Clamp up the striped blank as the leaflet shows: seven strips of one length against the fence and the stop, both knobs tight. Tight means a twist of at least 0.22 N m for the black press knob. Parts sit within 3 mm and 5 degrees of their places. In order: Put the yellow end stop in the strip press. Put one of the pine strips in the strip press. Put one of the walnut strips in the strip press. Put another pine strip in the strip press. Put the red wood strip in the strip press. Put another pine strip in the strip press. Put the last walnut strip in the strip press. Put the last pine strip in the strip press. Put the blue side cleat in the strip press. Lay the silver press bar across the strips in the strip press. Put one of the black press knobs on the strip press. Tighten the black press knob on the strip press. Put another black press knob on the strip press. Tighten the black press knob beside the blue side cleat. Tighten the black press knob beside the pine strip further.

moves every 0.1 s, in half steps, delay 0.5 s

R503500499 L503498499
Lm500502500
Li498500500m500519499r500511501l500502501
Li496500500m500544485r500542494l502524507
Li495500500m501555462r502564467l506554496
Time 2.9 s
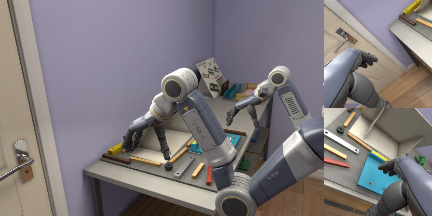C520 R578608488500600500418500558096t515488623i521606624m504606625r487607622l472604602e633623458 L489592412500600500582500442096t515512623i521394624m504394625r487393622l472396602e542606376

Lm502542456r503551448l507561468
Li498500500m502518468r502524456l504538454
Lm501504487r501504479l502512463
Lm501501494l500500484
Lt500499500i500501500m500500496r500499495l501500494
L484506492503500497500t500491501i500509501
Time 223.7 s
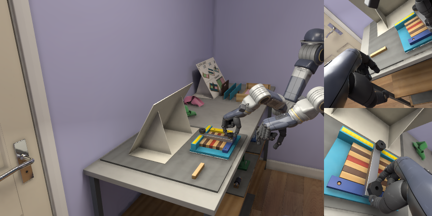C520 R576633523500600501428500570014t514527624i515567625m507544563r490541557l478541551e650615553 L595618466484599505595517472026t515481624i515425625m507456574r490460566l478461559e679626469

R502500501501406498500t501507499i501494499
R502500501500390500500t500499500i500501500
R502502501500388500500t499498500i500502500
R503502499500390500500t499497500i500503500
R503500499498392499500t499497500i500503500
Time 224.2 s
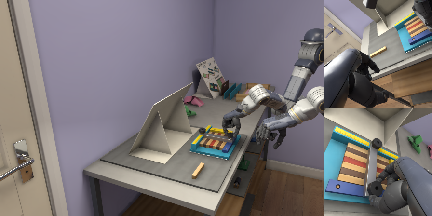C520 R576633523500600501428499569014t515527624i515567625m507545562r490542556l478542551e649614551 L595618466484599505594517472026t515481624i515425625m507456574r490460566l478461559e679626469

R502498501498390499500t499497500
R501498503497390501500t500497500m500499502r500499501l500500501
R501500503498390499500m500499505r500499504l500498504
R502500501498390499500m500499506l500499503
R502498501498390499500i500501500m500500506r500499507l501498505
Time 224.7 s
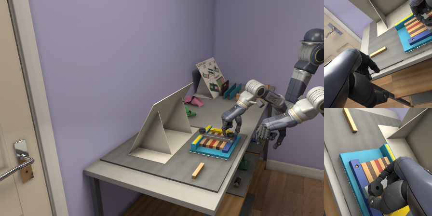C520 R576634523500600501404500474020t515523624i514571625m507545562r490542556l478542551e658621565 L595618466484599505595517472026t515481624i515425625m507456574r490460566l478461559e679626469

R504498501499390497500m499500506l500500503
R504498501501390498500m499500505r500499505l500500503
R504496501498398499500m500500502l500500502
R504496501498438499500m500500502
R501496503500480500500
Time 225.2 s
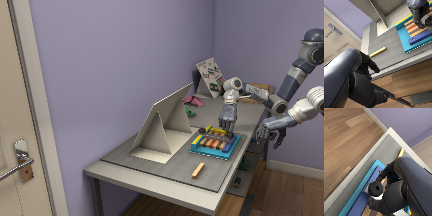C520 R576634523499600500475500403023t515520624i514572625m507544568r490541560l478540554e647616571 L595618466484599505595517472026t515481624i515425625m507456574r490460566l478461559e679626469

Rl501500501
R504498501500500500500
hold
Rl500499501
R502500501
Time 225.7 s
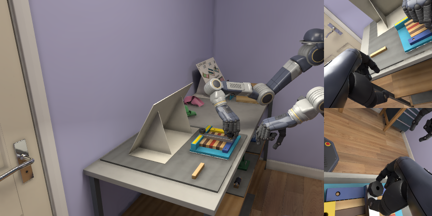C520 R576634524500600499552500415024t515520624i515574625m506544573r490540566l478540558e628600571 L595618466484599505595517472026t515481624i515425625m507456574r490460566l478461559e679626469

R503500499
hold
R502500501
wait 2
R502498501500502500500t500505500i500496500
R502498501500504500500
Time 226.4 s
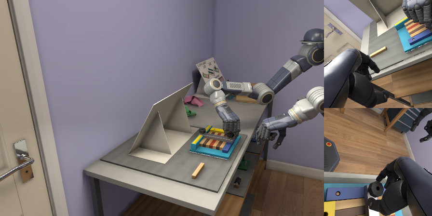C520 R576634523500600499552500415024t515520624i515574625m506543574r490540566l479539560e628600570 L595618466484599505595517472026t515481624i515425625m507456574r490460566l478461559e679626469

R504500501500504500500i500496500
R504500501500512500500t500504500i500496500
R502500501500550500500t500499500i500496500
R502500501500588500500i500496500
R504500501500606500500t502506499i501495499
R504498501500608500500t502517496i502486496m500500498r500501498l500500498
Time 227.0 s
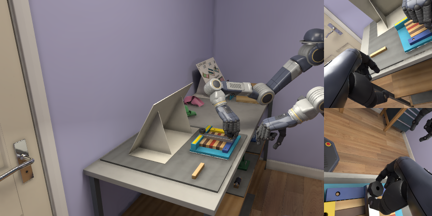C520 R576634523500600499551500414019t515523624i515571625m506543574r490540566l479539560e628600570 L595618466484599505595517472026t515481624i515425625m507456574r490460566l478461559e679626469

R501498503500608500500t503526492i503478492m500500497r500500497l501500497
R502500501500610500500t503525492i503475491m500500497
R502498501502610501500m500500497r500500497l501501497
R502498501502608501500m500500497r500500497
R502500501500608500500m500500497l500500498
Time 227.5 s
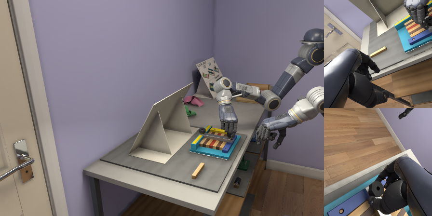C520 R576634523500600500496500400018t514523624i515569626m506543574r490540566l479539560e640612572 L595618466484599505595517472026t515481624i515425625m507456574r490460566l478461559e679626469

R503498503500610500500t502524492i504475492m500500497r500501497l500500498
R501498503502610501500
R501500503502610501500m500500497r500501497l500501498
R501498503502610501500
R504498501502602501500
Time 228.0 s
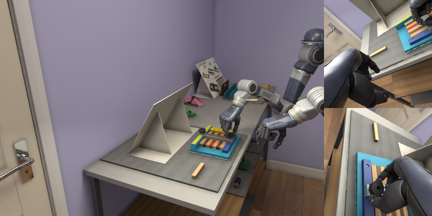C520 R576634523500600500411500454014t515527624i515568625m506544569r490540562l479540556e657621568 L595618466484599505595517472026t515481624i515425625m507456574r490460566l478461559e679626469

R504498501502562501500m500501498r500501498l500501498
R503498503500520500500
R503498503
hold
R504498501500492500500t500518495i503481494r500501500
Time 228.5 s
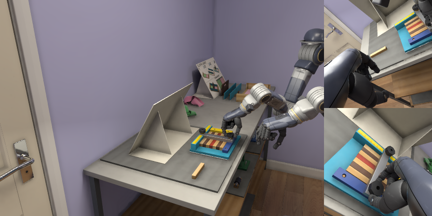C520 R576634523500600500416500554014t516527624i515568625m506544565r490541558l479540553e652617556 L595618466484599505595517472026t515481624i515425625m507456574r490460566l478461559e679626469

R503500503501452498500t500506499i501493499
R503500503499408497500t500499500i500501500r500499500
R503500503498388499500t499498500i500502500r500499500
R504500501499384502500t499497500i500503500
R503500499499384502500t499496500i500503500
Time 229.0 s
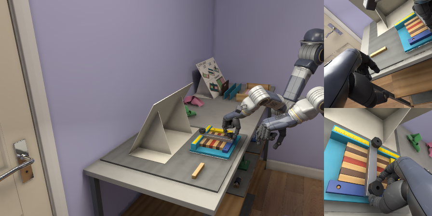C520 R576634523499600501434499575015t516527624i515568625m506545563r490542556l478541551e648614551 L595618466484599505594517472026t515481624i515425625m507456574r490460566l478461559e679626469

R501498498497384501500i500503500
R501498498497384501500
R500496500497384501500t500498500i501500500m500499503r500499502l500499501
R501496503497384501500m500499507r500499506l501498505
R501496503497384501500m500498507l500499504
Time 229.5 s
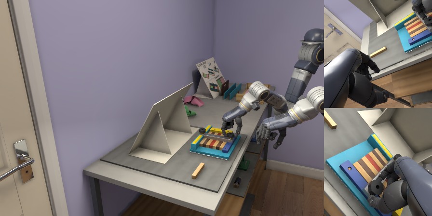C520 R576634524501600501400501505019t516524624i514571625m506545563r490542556l478541551e657621564 L595618466484599505594517472026t515481624i515425625m507456574r490460566l478461559e679626469

R500496500498384499500m500500506l500499503
R501496498498384499500m500500505r500500502l500500502
R502496501498386499500r500500502
R502496501498394499500l501500502
R503496499498436499500r500500502
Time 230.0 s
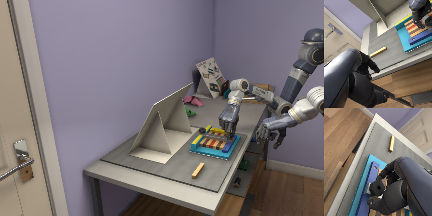C520 R576635523500600501450501413023t516521624i515573625m506544566r490541558l478540552e650618571 L595618466484599505594517472026t515481624i515425625m507456574r490460566l478461559e679626469

R502498501498478499500r500500502l500500502
Rr500500502l500500502
hold
R502498501
hold
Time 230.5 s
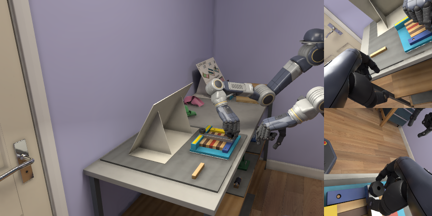C520 R576634523500600500553500415023t516520624i515573625m506543574r490540563l478539557e627600571 L595618466484599505595517472026t515481624i515425625m507456574r490460566l478461559e679626469

R502498501500502500500t500504500i500495500
R502500501500504500500
R502500501500504500500i500495500
R502498501500504500500t499504500i499495500
R502498501500530500500t499500500i500498500
R502500501502574501500t500509498i501490497m500500499r500500499l500500499
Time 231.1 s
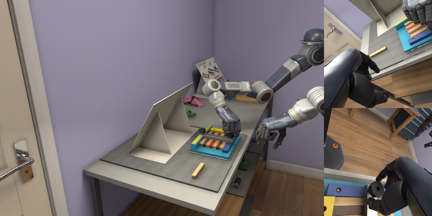C520 R576634523500600499561499421023t516520624i515573625m506543574r490540566l479539559e625597570 L595618466484599505595517472026t515481624i515425625m507456574r490460566l478461559e679626469

R504500501500604500500t502519495i503481494m500500497r500500497l500500497
R503498503499614502500t503525492i503476491l501500497
R503498503500614500500m500500497r500500497
R504498501500614500500t504524492i504475491m500500497r500500497l501501498
R504498501500614500500t505523493m500500497l500500498
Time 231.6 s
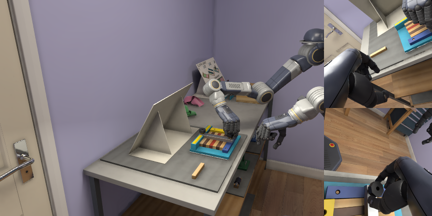C520 R576634523500600500551499414017t515524624i515568626m506543574r490540566l479539559e628600571 L595618466484599505595517472026t515481624i515425625m507456574r490460566l478461559e679626469

R504498501502614501500m500500497r500500497l500500498
R504498501502614501500m500500497r500500497l500500498
R504500501502614501500
R504500501502614501500m500500497r500501497l500501498
R504500499502614501500
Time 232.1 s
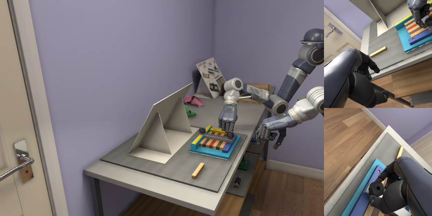C520 R576634523500600500451500413013t514527624i515567625m507543570r490540562l479539556e650618572 L595618466484599505595517472026t515481624i515425625m507456574r490460566l478461559e679626469

R503500499503616499500
R503500499503616499500t501523493m500501499r499501499l500501499
R503498499503588499500
R504498499503542499500
hold
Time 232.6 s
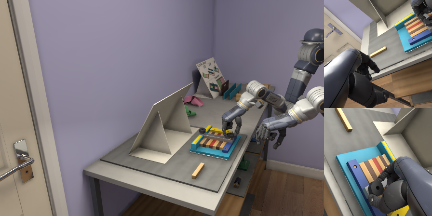C520 R576634523500600499400500503013t516527624i515567625m507543566r491541558l479540553e657621565 L595618466484599505595517472026t515481624i515425625m507456574r490460566l478461559e679626469

hold
R504500501500450500500t502518495i503481494m500501499r500501499
R504500501500402500500t500506499i501493499m500501500r500501500
R504500501500386500500t500499500i500501500m500499500r500499500
R504500499500384500500t499498500i500502500m500499501r500499500
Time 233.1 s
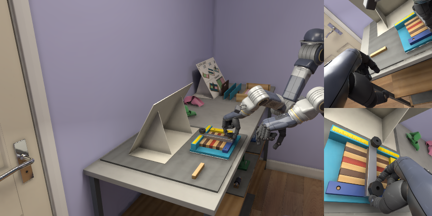C520 R576634523500600500436500577014t515526624i515567625m507544563r490542556l478541551e647613551 L595618466484599505595517472026t515481624i515425625m507456574r490460566l478461559e679626469

R504500499500384500500t499497500i500503500
R503500499500384500500t499495500i500502500
R502498501497384501500i501502500m500500505r500499502l500500503
R499496502497384501500m500500506r500499506l500499503
R500498500497384501500m500499507r500499505l501498506
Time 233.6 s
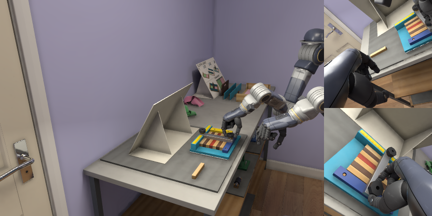C520 R576634523500600500405500530016t516526624i515568626m507545563r490542556l478541551e655619561 L595618466484599505594517472026t515481624i515425625m507456574r490460566l478461559e679626469

R502498501498384499500m499500506l500499504
R502498501498384499500r500500502l500500503
R502496501498384499500r500500502l500500502
R501496503500386500500m500500501r500500502
R502496501500394500500r500500502
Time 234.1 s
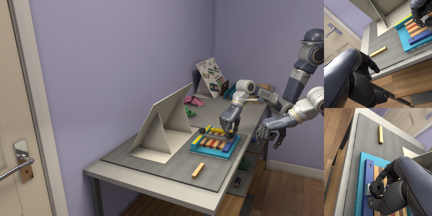C520 R576635523500600501430501429023t515521624i515573626m507544568r490540559l478541553e654620570 L595618466484599505594517472026t515481624i515425625m507456574r490460566l478461559e679626469

R502496501498434499500r500500502l500500501
Rr500500502
hold
Rl501499501
hold
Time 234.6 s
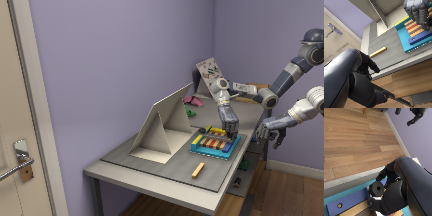C520 R576635523500600500532500405023t515520624i515574626m506543573r490540563l478540558e632605572 L595618466484599505595517472026t515481624i515425625m507456574r490460566l478461559e679626469

hold
R502500501500502500500t500504500i500494499
R502500501500504500500
R502498501500504500500t500504500i500495500
R502498501500512500500t500503500i500497500
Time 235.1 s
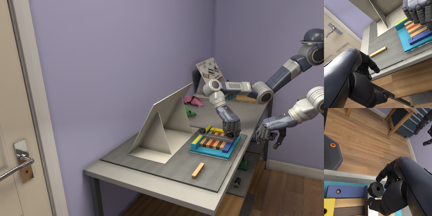C520 R576634523500600499558499419023t515520624i515574626m506543574r490540566l478539559e626598570 L595618466484599505594517472026t515481624i515425625m507456574r490460566l478461559e679626469

R502500501500548500500t500504500i500496500
R504500501500588500500t500499500i500498500
R504500501500606500500t501508498i501492498m500500499r500500499l500500499
R504500501500610500500t503518495i502482495m500500497r500500497l500500497
R502498501500610500500t504526492i503476491
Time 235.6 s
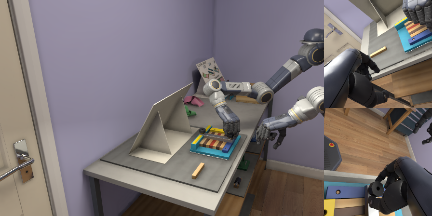C520 R576634523500600499555499417017t515524624i515569625m506543574r490540566l479539560e627599571 L595618466484599505595517472026t515481624i515425625m507456574r490460566l478461559e679626469

R502498501500608500500i503476491m500500497r500500497l501500497
R502498501502608501500i504475491m500500497r500500497l501501497
R502498501502608501500m500500497
R502498501502608501500m500500497r500500497l500500498
R504498501502610501500m500500497r500501497l500500498
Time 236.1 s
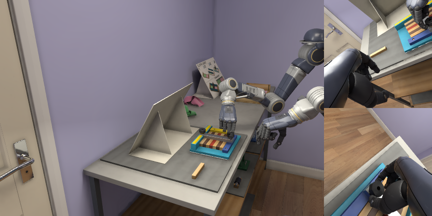C520 R576635523500600500471500404015t514526624i515568625m506543572r490540564l479539558e643614573 L595618466484599505595517472026t515481624i515425625m507456574r490460566l478461559e679626469

R504498501502610501500
R504500501502608501500t501523492m500500497r500501498l500501498
R504498501502610501500
R504498501500602500500
R504498501500562500500m500501499r499501499l500501499
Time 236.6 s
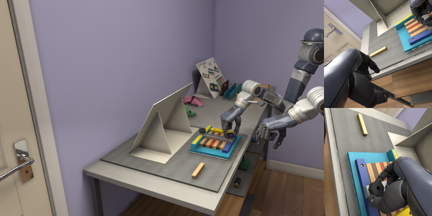C520 R576635523500600500403500476014t516527624i515567625m506543567r490540560l479539554e658621568 L595618466484599505595517472026t515481624i515425625m507456574r490460566l478461559e679626469

R504498501503522499500
hold
R504498501m500501499r500501499l500501499
R504498501498492499500t500518495i503481494
R504498501498452499500t500506499i501493499l501500500
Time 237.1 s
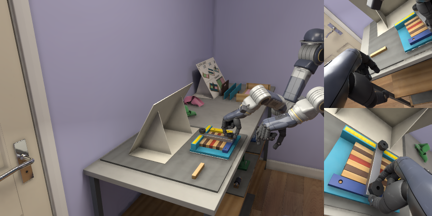C520 R576635523499600500426499567014t516527624i515567625m506543564r490541557l479540552e650616555 L595618466484599505595517472026t515481624i515425625m507456574r490460566l478461559e679626469

R504498501500410500500t500499500i500501500m500499501r500499501l500499501
R504500501500392500500t500498500i500502500
R504500501498388499500t499497500i500503500
R502498501497388501500t499496500i500502500
R500498500497390501500i501501500
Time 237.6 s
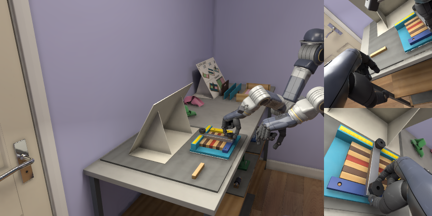C520 R576635523500600501424500565015t516526624i515567625m506545563r490542556l478542551e649615553 L595618466484599505595517472026t515481624i515425625m507456574r490460566l478461559e679626469

R500498500497390501500
R500496500497390501500m500500501r500500501
R502496501497390501500t500499500m500499505r500500502l501498503
R499496502497390501500m500500506
R499496502497390501500i500501500m500500506r500500504l501499505
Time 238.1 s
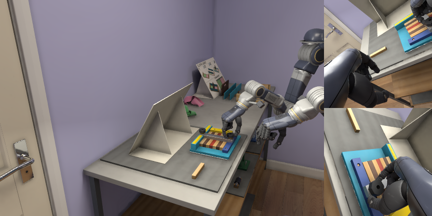C520 R576635524501600501405501470021t516522624i514572625m506544564r490541557l478541552e658621567 L595618466484599505594517472026t515481624i515425625m507456574r490460566l478461559e679626469

R502496501498390499500m500500505r500500504
R503498499498390499500m500500504l500500503
R500496500498398499500m500500503r500500502
R501496503498438499500t499499501r500500502l500500502
Rr500500502
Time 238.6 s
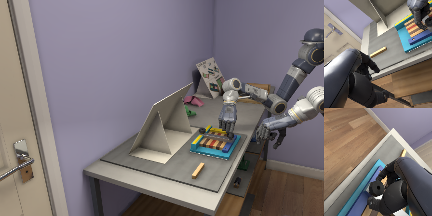C520 R576635524500600501478501402022t516521624i515572625m506543569r490541559l478539554e646616573 L595618466484599505594517472026t515481624i515425625m507456574r490460566l478461559e679626469

R504498501500498500500r500500502
hold
Rt500505500i499496500r500499501
R502500501500502500500t500507500i499495500
R502500501500504500500i500495500
